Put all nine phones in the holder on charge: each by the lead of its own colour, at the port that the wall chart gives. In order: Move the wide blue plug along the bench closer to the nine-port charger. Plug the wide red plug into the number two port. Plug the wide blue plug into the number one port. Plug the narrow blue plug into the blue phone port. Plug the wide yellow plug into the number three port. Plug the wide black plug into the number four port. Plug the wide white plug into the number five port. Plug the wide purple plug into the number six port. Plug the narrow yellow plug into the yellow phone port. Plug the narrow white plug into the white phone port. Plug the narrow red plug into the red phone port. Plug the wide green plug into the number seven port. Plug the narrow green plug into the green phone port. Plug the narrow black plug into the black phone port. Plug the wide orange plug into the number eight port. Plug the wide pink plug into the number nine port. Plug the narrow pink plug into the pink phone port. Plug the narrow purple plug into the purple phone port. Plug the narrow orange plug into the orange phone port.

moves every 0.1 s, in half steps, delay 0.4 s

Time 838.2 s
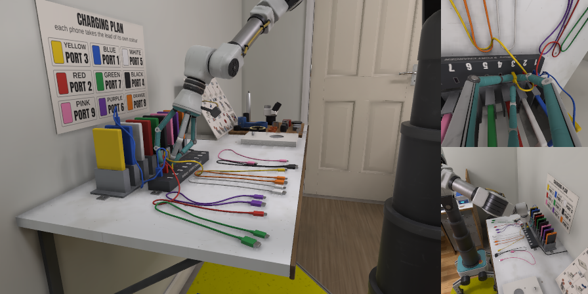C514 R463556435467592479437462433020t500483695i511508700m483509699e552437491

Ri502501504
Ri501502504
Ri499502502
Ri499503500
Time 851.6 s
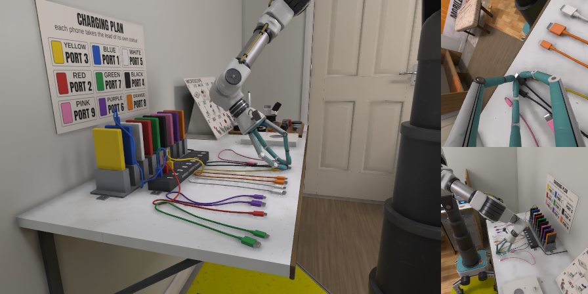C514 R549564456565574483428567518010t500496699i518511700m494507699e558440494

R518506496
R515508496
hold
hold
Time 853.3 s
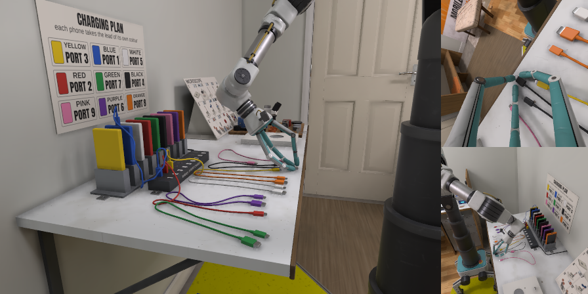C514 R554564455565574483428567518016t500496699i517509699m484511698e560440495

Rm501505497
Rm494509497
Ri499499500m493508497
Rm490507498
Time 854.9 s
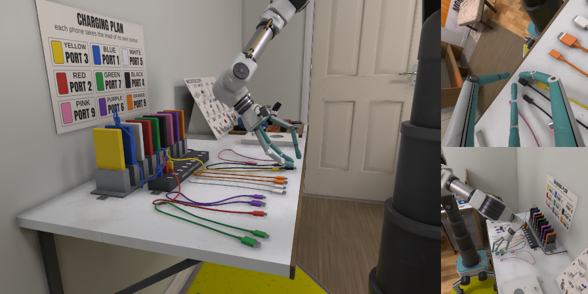C514 R550560454567574493426567508023t500482700i516509699m485509700e557438493

hold
hold
hold
Rt500514499
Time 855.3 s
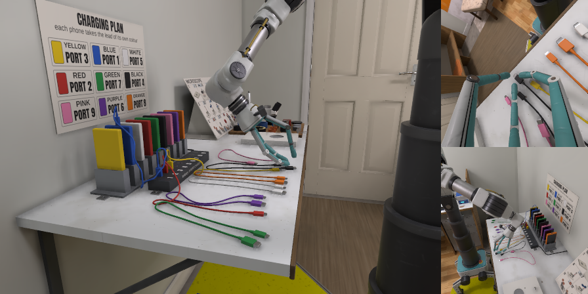C514 R549560454567574497426567504023t500482700i516509699m485509700e553439491

hold
Ri499499500
hold
hold
hold
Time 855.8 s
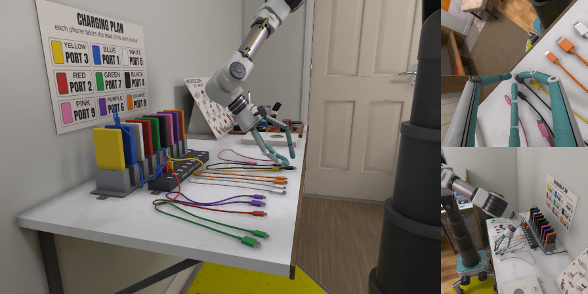C514 R549560454567574497426567504016t500493699i516509699m485509700e553439491

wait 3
R503512502
R503524502500502500500
R503528502
R502526504
R502516501499502502500
hold
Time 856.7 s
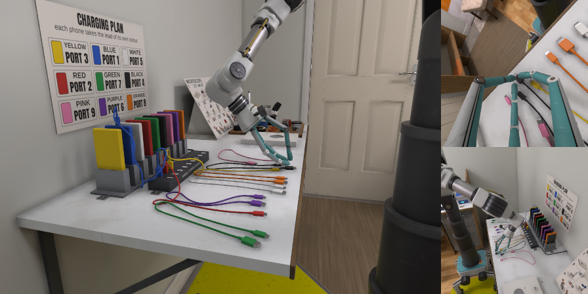C514 R549562454567574497426567504013t500496699i515509699m485509700e553440491

Rm500502500
Rm500503500
Rm499505500
Ri501501501m499507500
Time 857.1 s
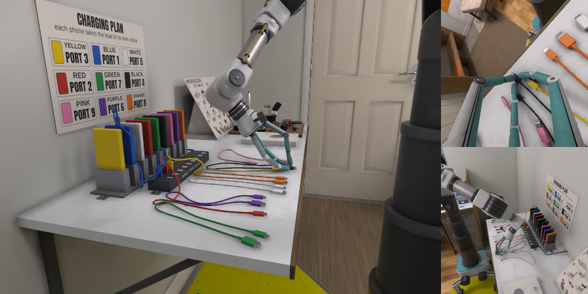C514 R549565454567574496426567505012t500496699i515508699m485507700e553442490

Ri502502501m498508501
Ri501501501m497508502
Ri501502500m496507502
R503504502i495498500m502501503
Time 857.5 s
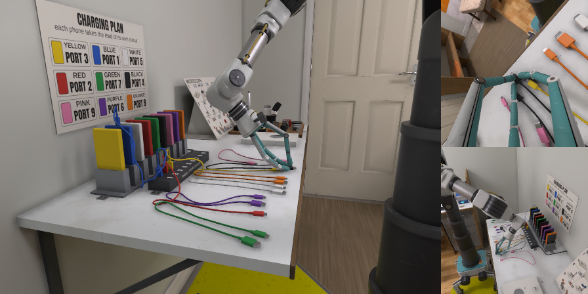C514 R549565454567574495426567505012t500496699i515508699m485508699e553442490

Ri490495500m506497503
Ri490494500m509495502
Ri488494498m512493500
Ri486495496m515495497
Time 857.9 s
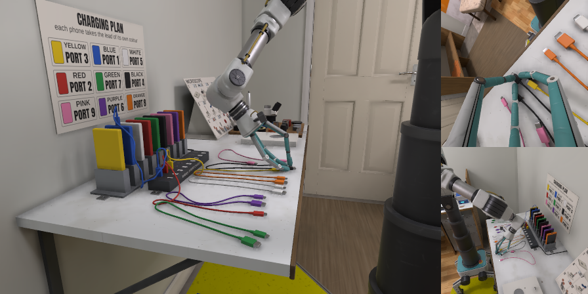C514 R549564454567574495426567505012t500496699i514509700m486509699e553442490

Ri484498494m515498494
Ri485502494m510505495
Ri485506494m507511496
Ri485507494m508513496
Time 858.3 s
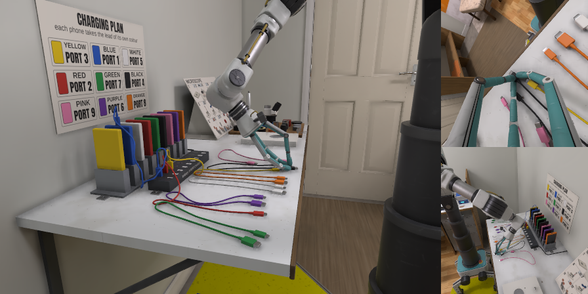C514 R549565454567574495426567505006t500496699i512503702m488503703e553442490

Ri485504494m512512495
hold
hold
hold
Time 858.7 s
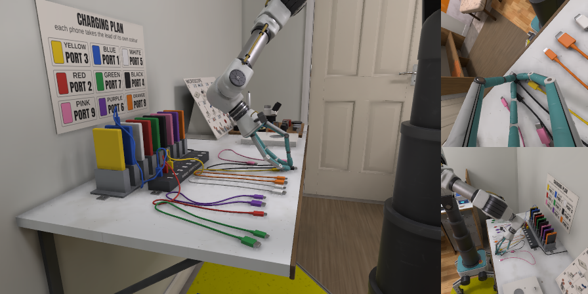C514 R549564454567574495426567505010t500496699i509510699m485508700e553442490

hold
R494496501
R490486503
R486476502e487482500
R489474502
R493482502
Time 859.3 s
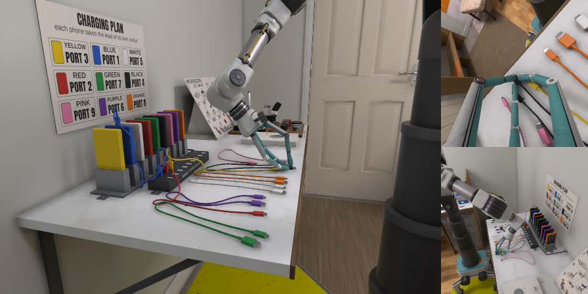C514 R549564454567574495426567505012t500496699i509511698m485511699e553441490

Ri502495502
Ri512495505m503497499
Ri510497504
hold
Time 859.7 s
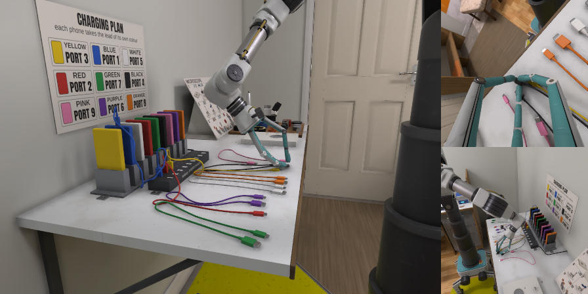C514 R547560454567574495426567505010t500496699i498510695m495520697e552438491

R503502500500498500500t500492501i502501500m492489503
R498502499500490500500t500486501i506504500m487492503
R496504499500480500500t500485500i509506500m486497502
R491504498500474500500
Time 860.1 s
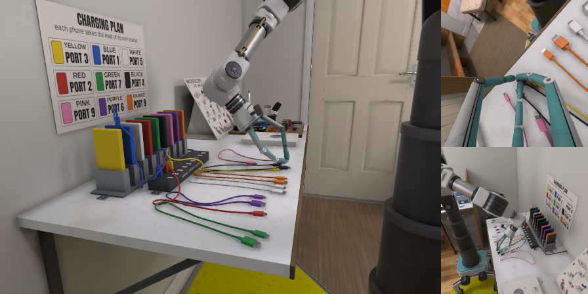C514 R546560455567574495426567505009t500496699i509505700m497517696e552438491

R491504498500474500500
R496502499502482501500
R500502500502490501500
R502502501
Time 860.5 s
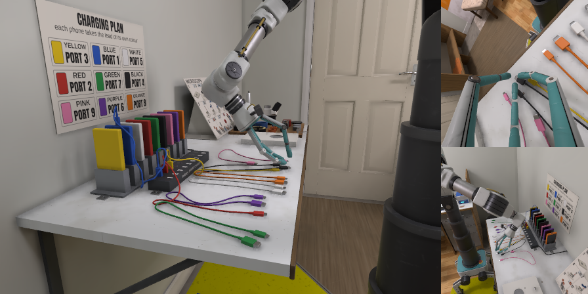C514 R546560455567574500426567499026t500480699i517510700m483510699e550439489

hold
hold
hold
hold
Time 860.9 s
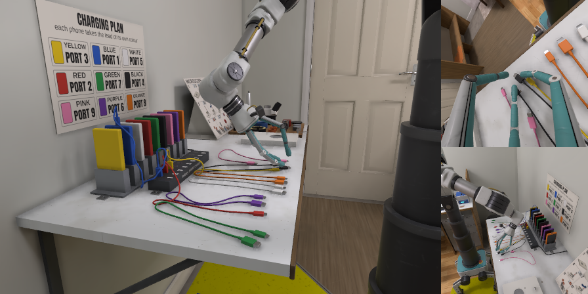C514 R545560455567574507426567492031t500478699i519511700m481511700e548439487

Rt500505501i496498500m504498500
hold
Rt500506501
Rt500508500
Rt500509499
Rt500509498
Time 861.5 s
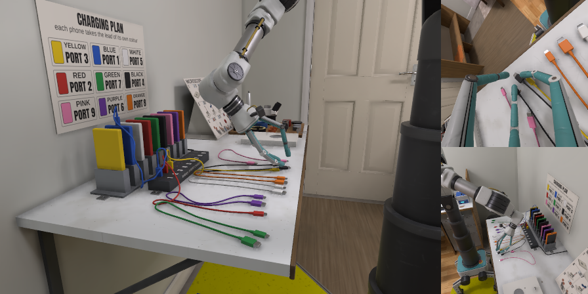C514 R545560455567574507426567492024t500482700i516509700m484509700e548439487

hold
hold
Rt500501500
hold
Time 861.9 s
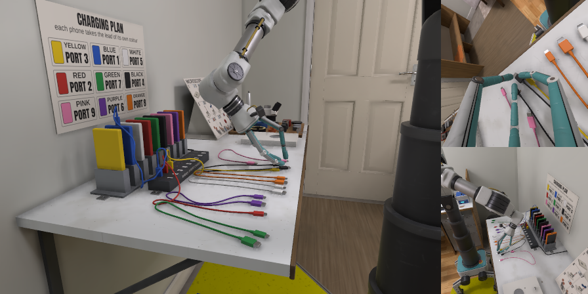C514 R545560455567574507426567492014t500494699i515509700m485509700e548439487

hold
R510508503
R518512503500498500500
R520518503
R516518502
R509520502
R504518501
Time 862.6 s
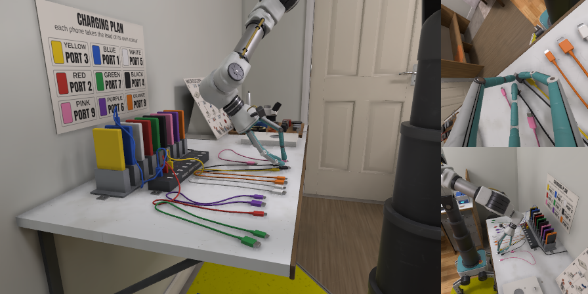C514 R546561455567574508426567492013t500496699i515509700m485509700e549440488

R497512500
R496506499
R493504500
R493504500
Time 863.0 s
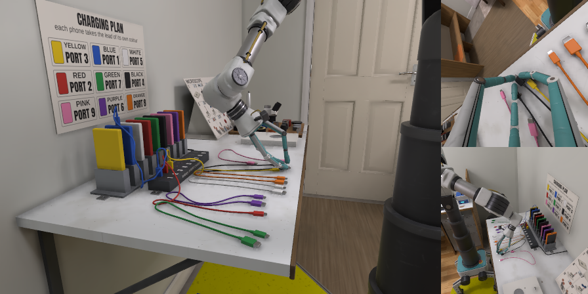C514 R547564455567574508426567492013t500496699i515509700m485509700e549441487

R493502500i501500500
R493502500i501501500m499501500
Ri501502499
Ri501503499
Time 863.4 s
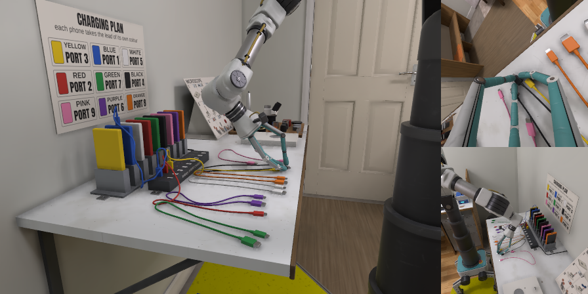C514 R546565455567574508426567492012t500496699i515508700m485508699e548442486

Ri501503500
hold
R502502501i500501502m500502501
Ri499500502
